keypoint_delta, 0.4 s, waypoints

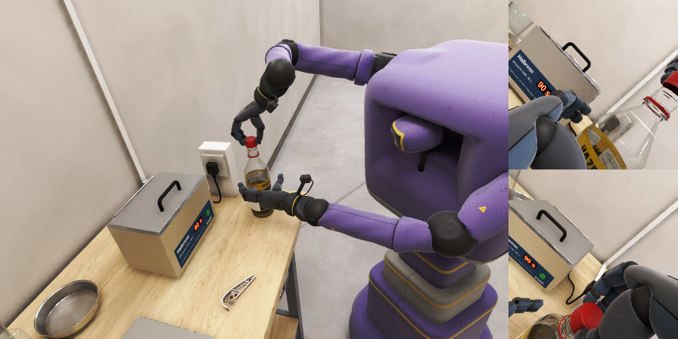R -70 408 767, -1 100 1, -96 -1 29, 25, tips 16 19 105, 26 60 106, 7 60 106. L -61 540 743, -29 0 96, 96 1 29, 83, tips 17 21 99, 26 -102 100, 7 -102 100. Camera 676, -8 55 83, 99 15 0

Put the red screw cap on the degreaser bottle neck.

R500501500486499504514499496t504525492i500482493m500491497 L494500520500500501500500500t500500500i500499500m500499500
